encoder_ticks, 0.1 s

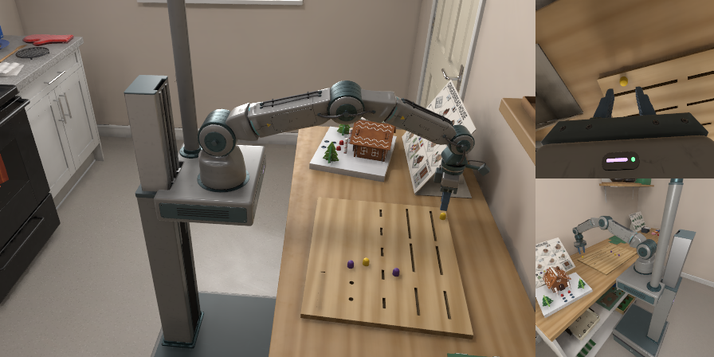R joints 3 67 10 49 -10 65 19, 756 19 79, 0 1 -100, -23 -97 -1, 37. Torso joints 602. Base. Camera 359 -1271 984, -10 83 -55, 99 11 -1
2078,2806,2167,2609,1931,2784,2267,37,602,0,0,2048

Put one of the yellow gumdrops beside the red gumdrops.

2078,2839,2163,2592,1929,2764,2264,37,602,0,0,2048
